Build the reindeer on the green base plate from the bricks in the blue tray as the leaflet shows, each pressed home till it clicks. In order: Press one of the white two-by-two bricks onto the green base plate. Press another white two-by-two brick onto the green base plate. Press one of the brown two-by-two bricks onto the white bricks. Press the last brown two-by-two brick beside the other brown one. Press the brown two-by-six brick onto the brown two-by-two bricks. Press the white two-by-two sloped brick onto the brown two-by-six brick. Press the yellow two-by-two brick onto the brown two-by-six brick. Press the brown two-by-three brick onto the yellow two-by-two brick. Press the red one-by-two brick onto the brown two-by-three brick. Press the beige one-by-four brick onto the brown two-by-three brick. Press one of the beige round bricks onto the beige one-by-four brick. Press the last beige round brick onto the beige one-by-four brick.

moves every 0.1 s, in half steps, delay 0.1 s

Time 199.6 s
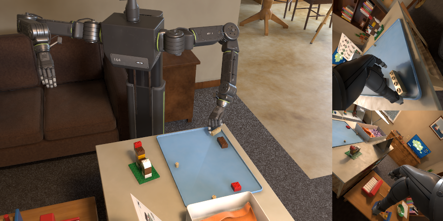C535 R380677553500600500539500408081t513490603i518589604m503590605r489590602l476588586e331649636 L562756578514598486571500571057t514510603i512418605m505464562r492467555l482468550e576663652

Lt499496501
L499506503t499496501
hold
Lt500498500
hold
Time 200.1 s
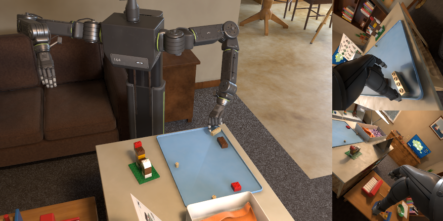C535 R380677553500600500539500408081t513490603i518589604m503590605r489590602l476588586e331649636 L562755578514598486571501571052t513505605i512418605m505464562r492467555l482468550e576662652

L501510502
L504522507
L509534511501502497500
L509544511
L507544507
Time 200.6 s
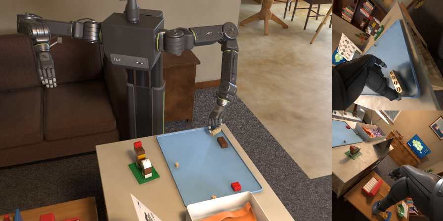C535 R380677553500600500539500408081t513490603i518589604m503590605r489590602l476588586e331649636 L563757579514598486571500570051t513504604i512418605m505464562r492467555l482468550e576663653

L504538502500502500500
L501528502
hold
hold
hold
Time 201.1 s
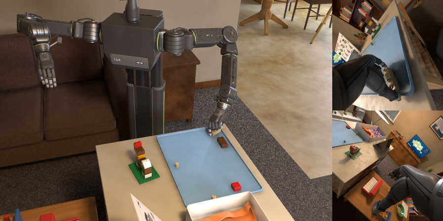C535 R380677553500600499539499408081t513490603i518589604m503590605r489590602l476588586e331649636 L563762579514598486572500569051t512504604i512418605m505464562r492467555l482468550e576668653

Lt501499500
hold
Lt501498501
Lt502498501
hold
L500510500
hold
Lt501494500i500507500
L502510499t501489500
L501510497499500503500i500506500
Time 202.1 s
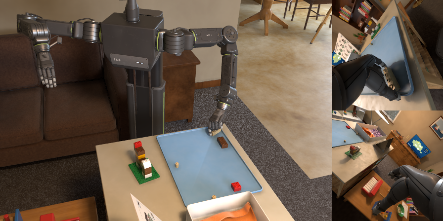C535 R380677553500600499539499408081t513490603i518589604m503590605r489590602l476588586e331649636 L563762579515598486572499569048t512503604i512422605m505464562r492467555l482468550e576668652

Lt501494500i500505500
Lt501494500
L499510498498500501500t502490501i501509501l500500499
Lt502479500i501517499m500500497r500500498l501500498
Lt502471498i502525497
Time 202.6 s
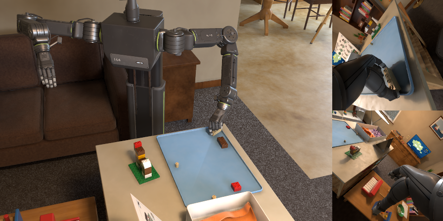C535 R380677553500600499539499408081t513490603i518589604m503590605r489590602l476588586e331649636 L564762579514598486572500570041t512499604i513427605m505464562r492467555l482468550e576668652

Lr500500497l501500498
Lm500500497l501500498
Lr500500498l501500497
Lt503475499
hold
hold
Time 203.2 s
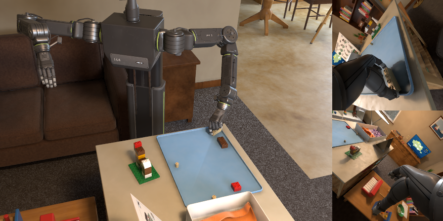C535 R380677553500600499539499408081t513490603i518589604m503590605r489590602l476588586e331649636 L564762579514598486572500570040t511499604i513429605m505463557r492467551l483468546e576668652

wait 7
Le487520517
L502508499e481528523
L502492499e486508523
L499470498e497474511
L488446484e518436480
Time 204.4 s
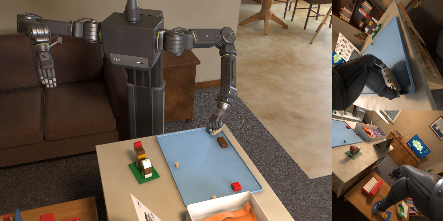C535 R380677553500600499539500408081t513490603i518589604m503590605r489590602l476588586e331649636 L564761579514598486572500570040t512499604i513429605m505463557r492467551l483468546e574670655

Re500500500 L470434462500502500500e532416452
L445436437500506500500e548406405
L424448418500508500500e552406355
L410464410499510503500e546432352
L407478414499508505500
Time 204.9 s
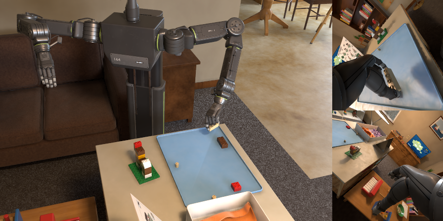C535 R380677553500600499539499408081t513490603i518589604m503590605r489590602l476588586e331649636 L556747569515598486574499568040t512499604i513429605m505463557r492467551l483468546e581654642

L409482417499508505500
L411480416499506503500
L409476413498508501500
L401468408498508501500
L397468408498510501500
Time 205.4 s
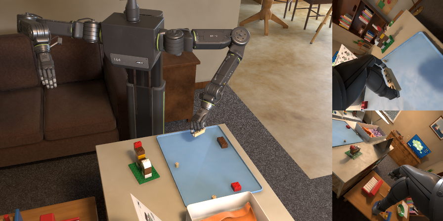C535 R380677553500600499539500408081t513490603i518589604m503590605r489590602l476588586e331649636 L536742550511598485578501563040t512499604i513429605m505463557r492467551l483468546e585659624

L390472415498510501500
L385472423498510501500
L383472431498510501500
L380466438500510500500
L376468440499510503500
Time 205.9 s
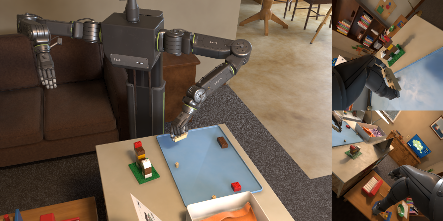C535 R380678553500600500539500408081t513490603i518589604m503590605r489590602l476588586e331649636 L513735533510598484582501557040t512499604i513429605m505463557r492467551l483468546e584663597

L372470440499510503500e434480358
L370476441499510503500e422476360
L371484443498510501500
L379498448498508501500
L391512456498506501500
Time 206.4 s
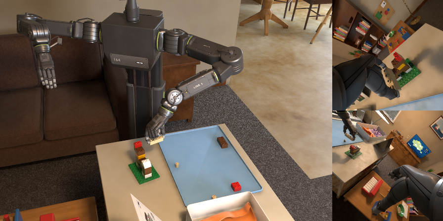C535 R380678553500600500539500408081t513490603i518589604m503590605r489590602l476588586e331649636 L487730520508598484586501551040t512499604i513429605m505463557r492467551l483468546e570660568

L422526468
L454532482
L479530492499502503500
L493522500
L498512501
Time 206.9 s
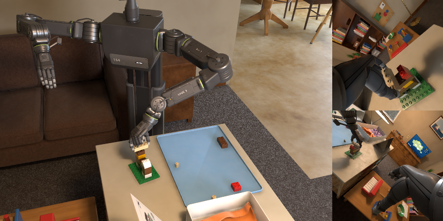C535 R380678553500600500539500408081t513490603i518589604m503590605r489590602l476588586e331649636 L473735515507598484587501549040t512499604i513429605m505463557r492467551l483468546e556662554

hold
hold
hold
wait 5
L501500502
L502496503
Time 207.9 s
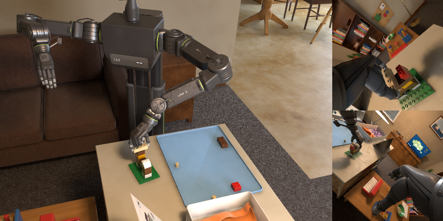C535 R380678553500600500539500408081t513490603i518589604m503590605r489590602l476588586e331649636 L473736515507598484587502549040t512499604i513429605m505463557r492467551l483468546e556663554

hold
hold
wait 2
L501506506501504497500
L503510512500506496500
L503512512
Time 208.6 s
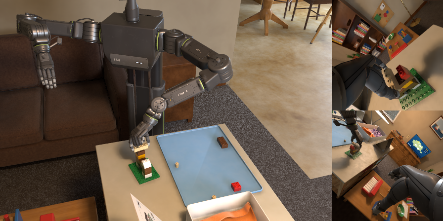C535 R380678553500600500539500408081t513490603i518589604m503590605r489590602l476588586e331649636 L473735515507598484587502548040t512499604i513429605m505463557r492467551l483468546e556662554

L504512510
L502508503
hold
L500504500
L501504497
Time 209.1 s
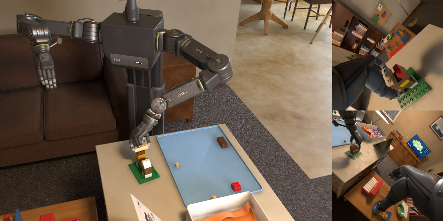C535 R380678553500600499539499408081t513490603i518589604m503590605r489590602l476588586e331649636 L474736516508598483589500546040t512499604i513429605m505463557r492467551l483468546e556663554

L500504496
L500504496
L500504496
hold
hold
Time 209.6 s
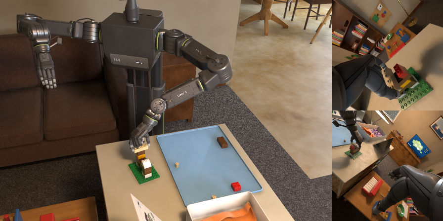C535 R380678553500600500539500408081t513490603i518589604m503590605r489590602l476588586e331649636 L473737515508598484589500546040t512499604i513429605m505463557r492467551l483468546e556663554

hold
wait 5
L500506500
L501510502
L501514502
L501518502
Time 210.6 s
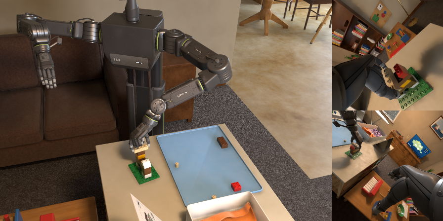C535 R380678553500600499539499408081t513490603i518589604m503590605r489590602l476588586e331649636 L473737515508598483589500546040t512499604i513429605m505463557r492467551l483468546e555663554

L500520500
L500520500
hold
hold
L503512501
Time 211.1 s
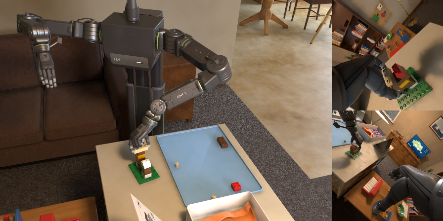C535 R380677553500600499539499408081t513490603i518589604m503590605r489590602l476588586e331649636 L473738515508598483589500547040t511499604i512429605m505463557r492467551l483468546e555664553

L503508501
L503506501
hold
hold
hold
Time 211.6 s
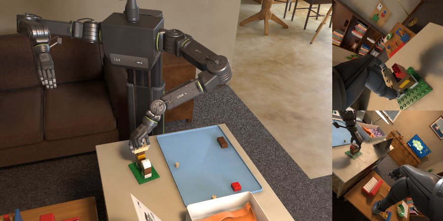C535 R380678553500600499539499408081t513490603i518589604m503590605r489590602l476588586e331649636 L473738515508598483589500547040t512499604i512429605m505463557r492467551l483468546e555664554

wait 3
L501508502t501487500i501511499l500501500
L499508503t500501500i500501500l500500499
L499506503i500499500l500499500
L499502503t500501500i500499500l500499500
L499484503t500501500i500498500e499482498
L499466503t500502500i500497500
L499452503t500507499i500489500m500500502r500500502l500500501
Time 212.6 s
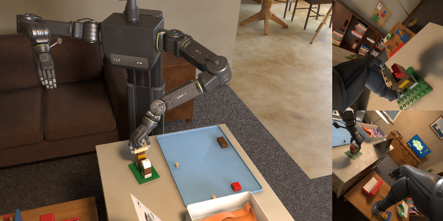C535 R380678553500600500539500408081t513490603i518589604m503590605r489590602l476588586e331649636 L473738515508598484589500546044t511502604i512427605m505463557r492467551l483467545e555664554

L501452502t501506500m500500504
L501464502t501503500m500500504l500500501
Lt501498501m500500503r499500502l500500501
Ll500500501
Lm500500501l500500501
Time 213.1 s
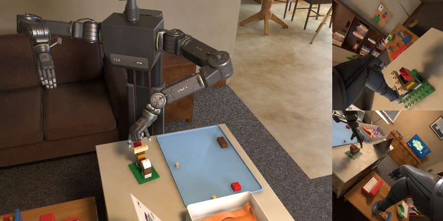C535 R380678553500600500539500408081t513490603i518589604m503590605r489590602l476588586e331649636 L473730515508598483589500546055t512508604i512416605m505464561r492467553l482467547e556659554

Lr500500501l500500501
L501502502l500500501
L513502502t500495500i500506500r500499501l500500502
L534502502503500501500t500489500i500512500
L563502504507500503500t500489500i500512500
L594502504510500505500t500490500i500512500
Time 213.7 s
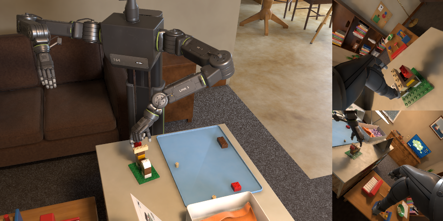C535 R380678553500600500539500408081t513490603i518589604m503590605r489590602l476588586e331649636 L476730515508598484589500546041t513498605i512425605m505464562r492466555l482467549e558659555

L616502506514500508500t500490500i500512500
L632504506516500507500t500490500i500505500
L631524507516500507500t500492500i500505500
L619556507514500508500t500498499i501507499
L599586508511500507500t500501500i500502500
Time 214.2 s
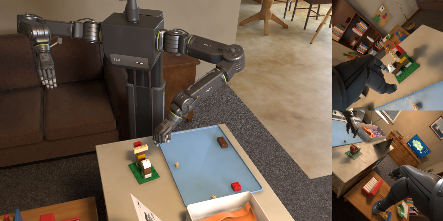C535 R380677553500600499539499408081t513490603i518589604m503590605r489590602l476588586e331649636 L500731517503600494589500546021t513484605i512437605m505464562r492466555l482467550e572659570

L579604506509500504500t500498500i500502500
L556600503t501489498i501509498m500500499r500500499l501500499
L538584500504500500500t500498500i500499500m500500501r500501500l500500501
L522560501t500501500m500500501r500500501l500500501
L513538502i499495501r500500501
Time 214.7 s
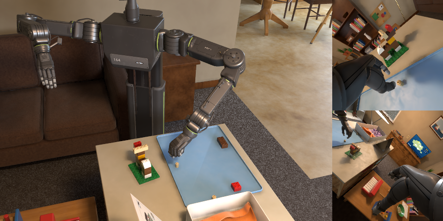C535 R380678553500600500539500408081t513490603i518589604m503590605r489590602l476588586e331649636 L513750517500600500589500546014t513480604i513442605m505464562r492467555l482467550e574664574

L507520503
hold
L501504502
hold
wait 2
L499516503
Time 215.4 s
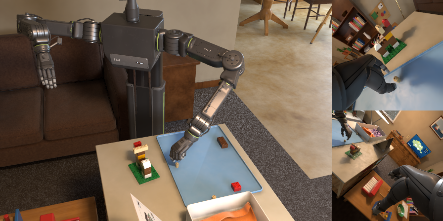C535 R380678553500600500539500408081t513490603i518589604m503590605r489590602l476588586e331649636 L515754517501600500589499546018t513482604i512439605m505464563r492466556l482467550e573666573

L498530504
L498540504
L497538502
L497530502
L499520503
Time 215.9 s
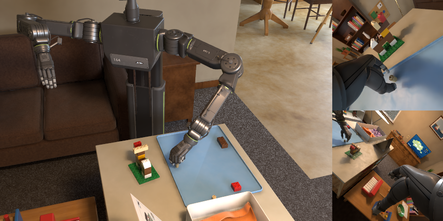C535 R380678553500600500539500408081t513490603i518589604m503590605r489590602l476588586e331649636 L514759518501600500589499546018t513482604i512439605m505464563r492466556l482467550e571668571

hold
hold
hold
hold
L500502500
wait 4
L499500503
hold
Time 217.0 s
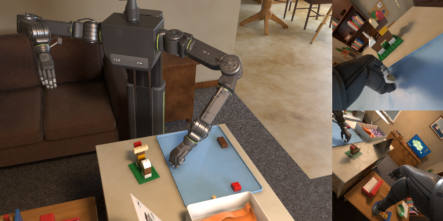C535 R380678553500600500539500408081t513490603i518589604m503590605r489590602l476588586e331649636 L514761518501600500589499546018t513482604i512439605m505464563r492466556l482467550e570669570

L499498503
L501486502
L501472502
L503464501
L503464501
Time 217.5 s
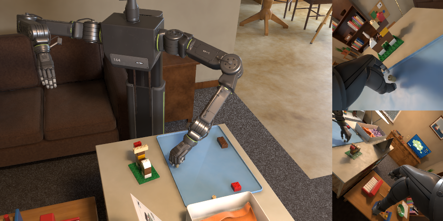C535 R380678553500600500539500408081t513490603i518589604m503590605r489590602l476588586e331649636 L514759518501600500589499546018t513482604i512439605m505464563r492466556l482467550e571668571

L501472502
L500482500
hold
hold
L501500502
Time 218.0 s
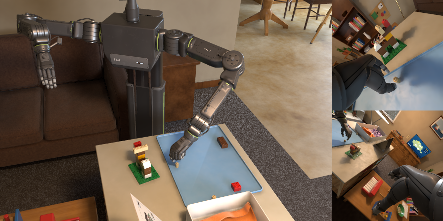C535 R380678553500600500539500408081t513490603i518589604m503590605r489590602l476588586e331649636 L514753517501600500589499546018t513482604i512439605m505464563r492466556l482467550e573666573

hold
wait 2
L498516501e495496491
L498530501
L498540501
L500540500
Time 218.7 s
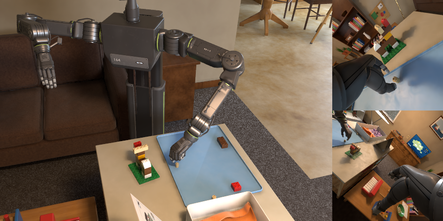C535 R380678553500600500539500408081t513490603i518589604m503590605r489590602l476588586e331649636 L514755518501600500589499546018t513482604i512439605m505464563r492466556l482467550e572666572

L500532500
L500522500
hold
L501506502
hold
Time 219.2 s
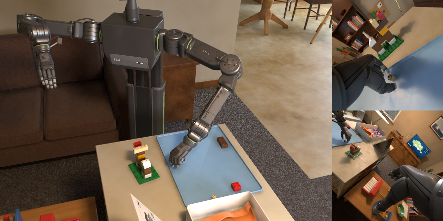C535 R380678553500600500539500408081t513490603i518589604m503590605r489590602l476588586e331649636 L514761517501600500589499546018t513482604i512439605m505464563r492466556l482467550e570669569

hold
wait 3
Lt500494500i500505500
L499500503499500503500t500489500i501511500
Lt500488500i501512500
L499502503t500497499i500503499r500500499
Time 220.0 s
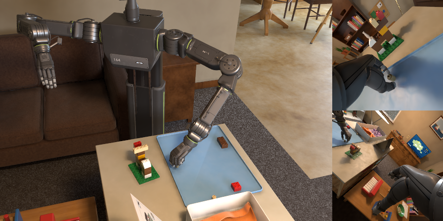C535 R380678553500600500539500408081t513490603i518589604m503590605r489590602l476588586e331649636 L514761517500600500589500546011t513478604i513444605m505464563r492466556l482467550e570669570

Lt501493498i501507498m500500498r500500498l501500498
Lt501488495i502512495m500500497r500500497
Lt501486495i502514495l501500498
Lt501487496m500500497r500500498l501500498
Lm500500497r500500498
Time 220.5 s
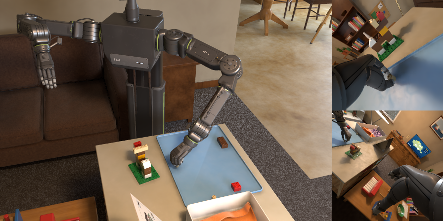C535 R380678553500600500539500408081t513490603i518589604m503590605r489590602l476588586e331649636 L514761517499600500589501546003t513472604i513449605m505463560r492466553l483467548e570670570

Lr500500498l500500498
Ll501501498
hold
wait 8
L501480502
L498456501
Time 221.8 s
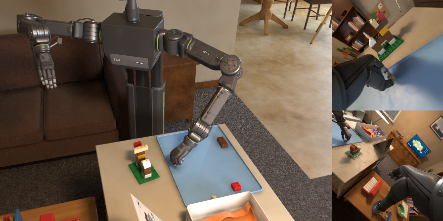C535 R380678553500600500539500408081t513490603i518589604m503590605r489590602l476588586e331649636 L514761517499600500589501546003t513472604i513449605m505463557r492467551l483468545e570670570

L480428498
L457414496
L426412494
L404416493
L389422491
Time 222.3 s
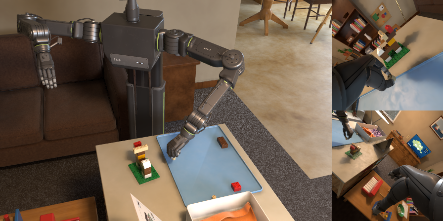C535 R380678553500600500539500408081t513490603i518589604m503590605r489590602l476588586e331649636 L508748517499600500589501546003t513472604i513449605m505463557r492467551l483468545e572664571

L383424489
L386418490
L390416490
L392430489
L394454488
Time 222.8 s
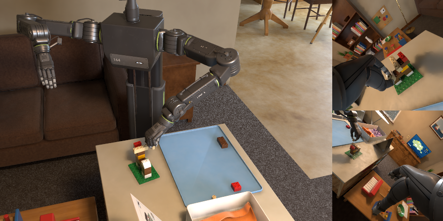C535 R380678553500600500539500408081t513490603i518589604m503590605r489590602l476588586e331649636 L485731514500600500589500546003t513472604i513449605m505463557r492467551l483468545e564658561

L415490491
L443516495e455498464
L471526499e470502478
L487522501
hold
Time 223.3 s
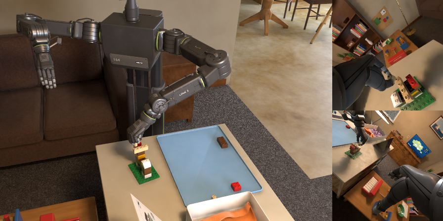C535 R380678553500600500539500408081t513490603i518589604m503590605r489590602l476588586e331649636 L469727512500600500589500546003t513472604i513449605m505463557r492467551l483468545e553657552

hold
hold
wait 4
L504506507
L507512507
L507516507
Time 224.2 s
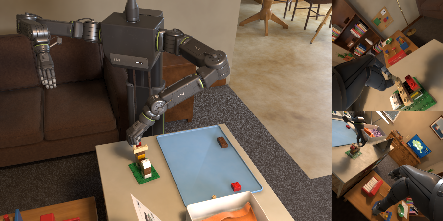C535 R380678553500600500539500408081t513490603i518589604m503590605r489590602l476588586e331649636 L468729512499600500589501546003t513472604i513449605m505463557r492467551l483468545e552657551

L505514504
L501510502
L500506500
L499504498
L499504498
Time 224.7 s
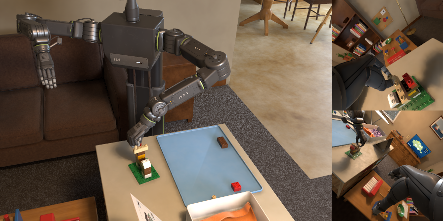C535 R380678553500600500539500408081t513490603i518589604m503590605r489590602l476588586e331649636 L469731513499600500589501546003t513472604i513450605m505463557r492467551l483468545e552658552

L499504498
L499502498
L499502498
L501502497
hold
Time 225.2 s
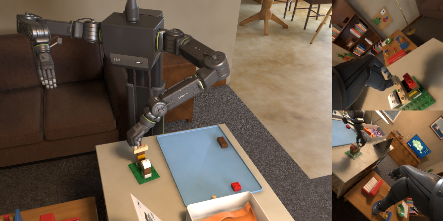C535 R380678553500600500539500408081t513490603i518589604m503590605r489590602l476588586e331649636 L469731512500600500589500546003t513472604i513450605m505463557r492467551l483468545e552658551

L500502500
hold
hold
hold
hold
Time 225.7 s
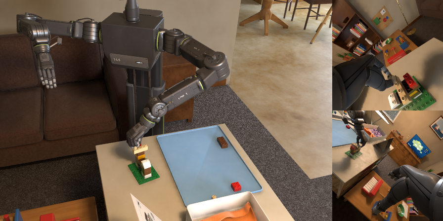C535 R380678553500600500539500408081t513490603i518589604m503590605r489590602l476588586e331649636 L469731512500600500589500546003t513472604i513450605m505463557r492467551l483468545e552658551

hold
L501504502
L501508502
L503512501
L501514502
L501514502
L501512502
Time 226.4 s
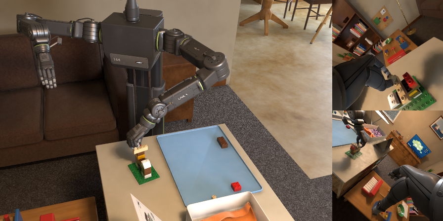C535 R380678553500600499539499408081t513490603i518589604m503590605r489590602l476588586e331649636 L469732511499600500589501546003t513472604i513450604m505463557r492467551l483468545e552659551

hold
hold
L503508501
L504504502
hold
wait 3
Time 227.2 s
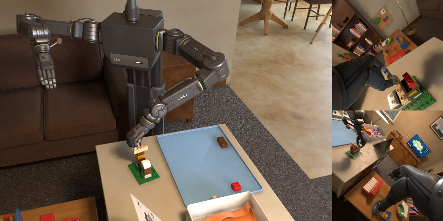C535 R380678553500600500539500408081t513490603i518589604m503590605r489590602l476588586e331649636 L469732512499600500589501546003t513472604i513450604m505463557r492467551l483468545e552659551

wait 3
L501508502
L502510503
L502512503
L502514503
hold
hold
L504508502
L504504502
hold
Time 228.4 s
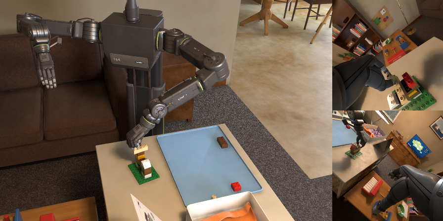C535 R380678553500600499539499408081t513490603i518589604m503590605r489590602l476588586e331649636 L469733512499600500589501546003t512472604i513450604m505463557r492467551l483468545e551659551

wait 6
L503504501t501494498i501506498l499500500
Lt501500500i500501500l500500499
L503502501t500501500i500499500l501500500
L503498501t500501500i500498500l501500500
L500480500t499502500i500498500
